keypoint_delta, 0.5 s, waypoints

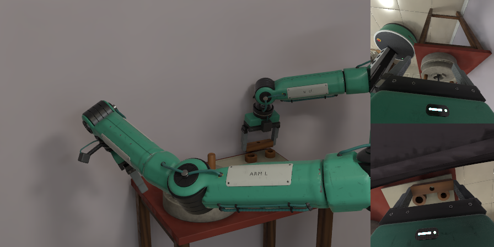R 228 873 1946, -7 98 18, 93 0 36, 103. L -153 765 1500, 40 91 14, -32 0 95, 110. Camera 921, -1 38 93, 100 3 0

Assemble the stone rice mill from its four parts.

R500482500509500504491500496 L500500499499500501500501502
